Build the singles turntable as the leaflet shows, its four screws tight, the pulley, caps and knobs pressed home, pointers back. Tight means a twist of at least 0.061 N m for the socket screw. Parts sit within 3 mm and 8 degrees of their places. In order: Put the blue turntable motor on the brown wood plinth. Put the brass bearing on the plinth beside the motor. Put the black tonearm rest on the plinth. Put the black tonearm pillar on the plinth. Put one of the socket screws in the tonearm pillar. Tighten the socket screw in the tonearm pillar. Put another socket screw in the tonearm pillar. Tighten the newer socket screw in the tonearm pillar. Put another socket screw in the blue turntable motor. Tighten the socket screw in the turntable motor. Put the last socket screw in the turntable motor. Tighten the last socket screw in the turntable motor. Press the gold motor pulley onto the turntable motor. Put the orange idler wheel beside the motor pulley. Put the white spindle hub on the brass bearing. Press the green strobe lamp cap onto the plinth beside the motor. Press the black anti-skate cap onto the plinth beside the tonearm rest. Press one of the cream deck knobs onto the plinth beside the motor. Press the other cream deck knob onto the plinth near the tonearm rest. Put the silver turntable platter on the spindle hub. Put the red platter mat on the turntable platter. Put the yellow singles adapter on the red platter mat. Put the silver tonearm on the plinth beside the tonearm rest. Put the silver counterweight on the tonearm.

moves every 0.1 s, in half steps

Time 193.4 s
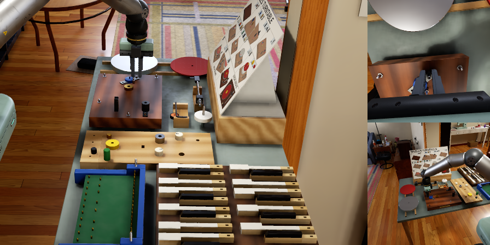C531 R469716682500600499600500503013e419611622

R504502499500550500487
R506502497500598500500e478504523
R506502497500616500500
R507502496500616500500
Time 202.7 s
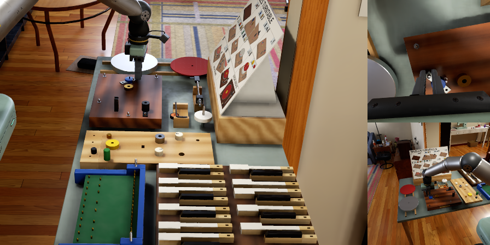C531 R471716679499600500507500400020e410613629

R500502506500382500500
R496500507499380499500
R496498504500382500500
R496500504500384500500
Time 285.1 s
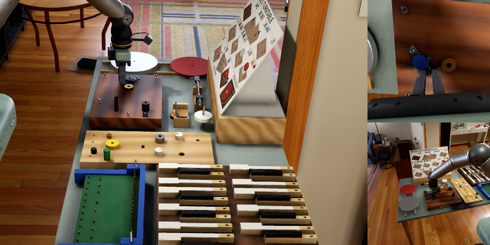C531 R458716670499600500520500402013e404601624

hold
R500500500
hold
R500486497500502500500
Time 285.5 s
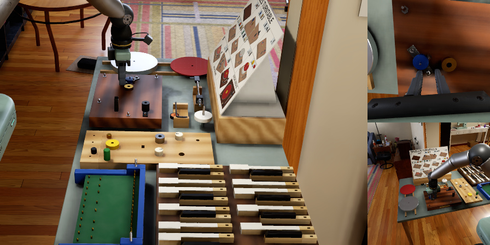C531 R458716670499600500520500402026e403601625

R500460497
R498442479500508500500
R498440448500516500500
R497452418500520500500
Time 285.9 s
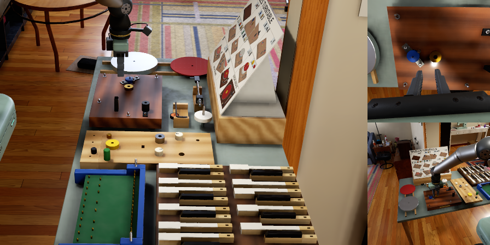C531 R457704662500600501512501401026e400594619

R497470401500522500500
R497486393499524501500e483458455
R497494390499526501500
R497498390499528499500
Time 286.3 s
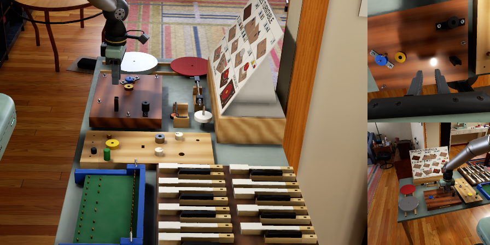C531 R457701638500600501493501400026e397584608

R497498387499530499500
R495500388499530501500
R497502390499528501500
R501510391500526500500
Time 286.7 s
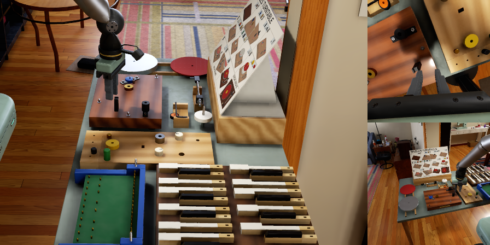C531 R456701617500600500473500404026e396578597

R499522393500526500500
R499540404499524501500
R497560426499520501500
R495564453500514500500
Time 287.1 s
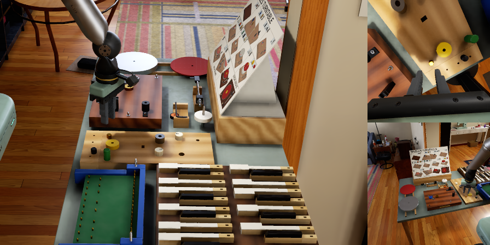C531 R455712595499600501455500411026e402579593

R497550477499510499500
R499530496
R501518501
R501508501
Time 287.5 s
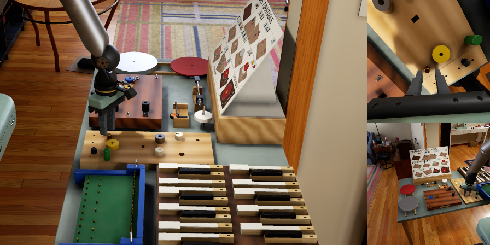C531 R455718594500600500453500412026e408582594

hold
hold
hold
R504508501
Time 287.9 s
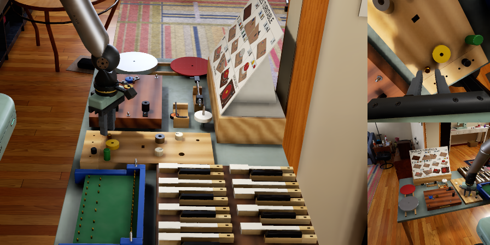C531 R455718594500600500453500412026e408582594

R507516501
R504518501
R500514500
R500510500
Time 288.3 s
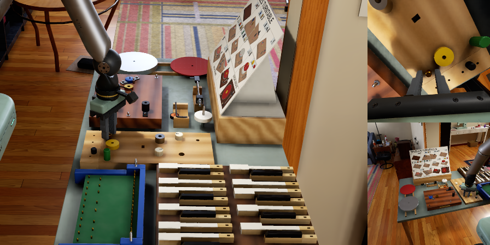C531 R456722594500600500453500412026e411585595

R501506501
R501504501
R500504500
hold
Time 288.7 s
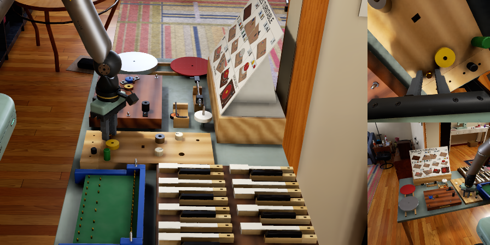C531 R456723594500600500453500412026e412585595

hold
hold
R500500500500500500474
hold
hold
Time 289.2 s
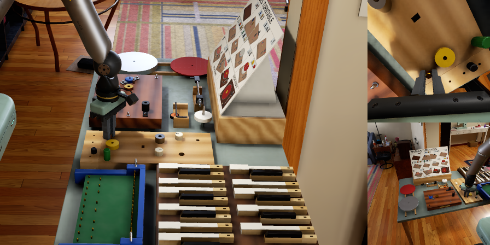C531 R456723594500600500453500412013e412585595

hold
R500486500e489494503
R501464499e470484499
R501442510e455474495
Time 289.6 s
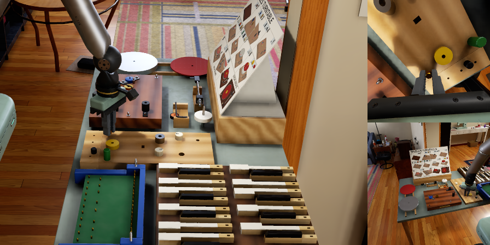C531 R457718594500600500453500412013e409584595

R503426528e442468496
R503426551e445474505
R506440574e456488516
R509462590e473502527
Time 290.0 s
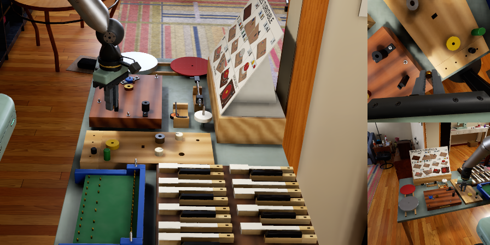C531 R458703607500600500453500412013e397578596

R509478599e486512537
R509488602e495518545
R510498603e500524548
R512502602e503530548
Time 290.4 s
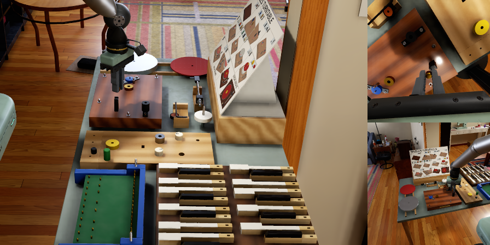C531 R460701630500600499453499412013e396582605

R512502602e503532548
R512500602e505534547
R513500603e506536548
R510502603e506540548
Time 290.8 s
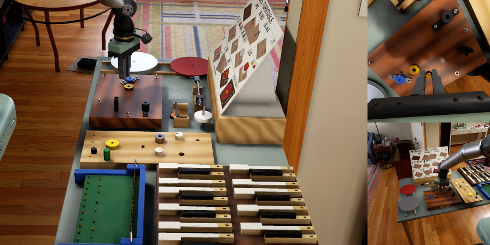C531 R462701652500600500453499412013e397590616

R506508605e507546549
R506520599e510552549
R508530586e513554547
R506534562
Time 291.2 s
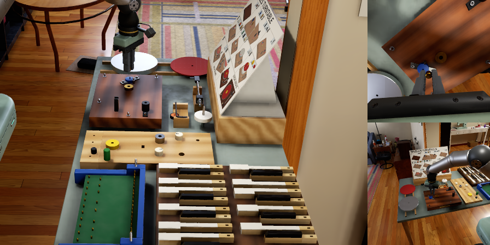C531 R464706673499600499453499412013e399601627

R503532531
R500524508
R500512500
R500506500
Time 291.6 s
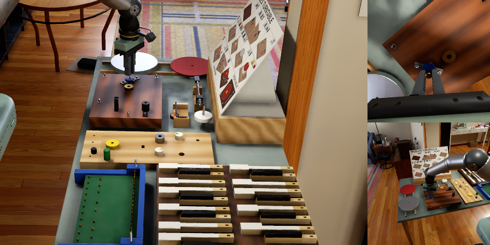C531 R464710675500600500453500412013e400605630

hold
hold
hold
R499504499
R499508499
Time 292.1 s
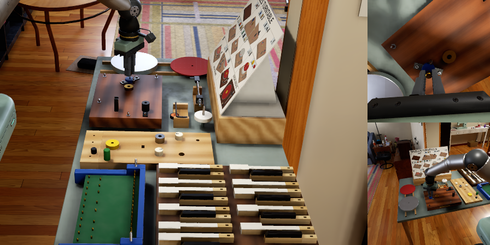C531 R464711675500600500453500412013e400606630

R500508500
R501506501
R501506501
R500504500
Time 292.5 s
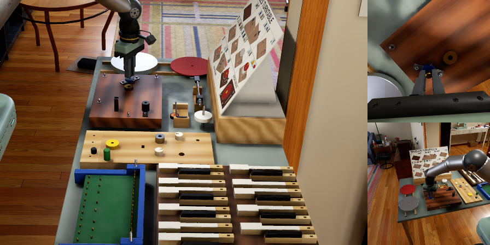C531 R464713675500600500453500412013e401607631

R500504500501500501500
R499506501
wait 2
R499500499
hold
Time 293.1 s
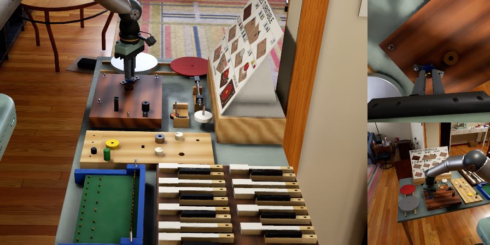C531 R464713675499600501453500412013e401607631

hold
R500504500
R500508500
R500510500
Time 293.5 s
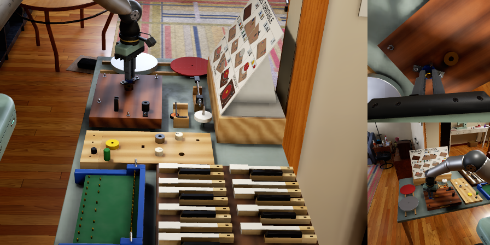C531 R464714675499600500453500412013e401607631

R499510499
R499512499
R499514499
R499516499
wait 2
R499512499
R499508499
R500506500
R500502500
